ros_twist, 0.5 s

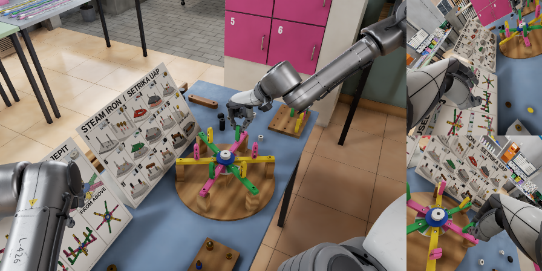R 643 14 156, 1 1 -100, 85 53 1, 0, tips 17 39 134, 17 60 135, 7 49 68, -11 47 60. L 483 533 244, 0 0 -100, -92 40 0, 32, tips 15 -27 134, 25 -75 135, 7 -75 135, -11 -44 71. Base. Camera -8 464 804, 68 -34 -66, -46 -89 -2

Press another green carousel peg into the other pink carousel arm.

right_twist: {linear: {x: 0.000, y: 0.000, z: -0.015}, angular: {x: 0.00, y: 0.00, z: 0.00}}
right_gripper: {position: 0.000}
right_thumb: {thumb_x: 0.000, thumb_y: 0.000, thumb_z: 0.000}
right_index: {index_x: 0.000, index_y: 0.000, index_z: 0.000}
right_middle: {middle_x: 0.000, middle_y: 0.000, middle_z: 0.000}
right_ring: {ring_x: 0.000, ring_y: 0.000, ring_z: 0.000}
left_twist: {linear: {x: 0.000, y: 0.000, z: 0.000}, angular: {x: 0.00, y: 0.00, z: 0.00}}
left_gripper: {position: 0.032}
left_thumb: {thumb_x: 0.000, thumb_y: 0.000, thumb_z: 0.000}
left_index: {index_x: 0.000, index_y: 0.000, index_z: 0.000}
left_middle: {middle_x: 0.000, middle_y: 0.000, middle_z: 0.000}
left_ring: {ring_x: 0.000, ring_y: 0.000, ring_z: 0.000}
cmd_vel: {linear: {x: 0.000, y: 0.000}, angular: {z: 0.000}}
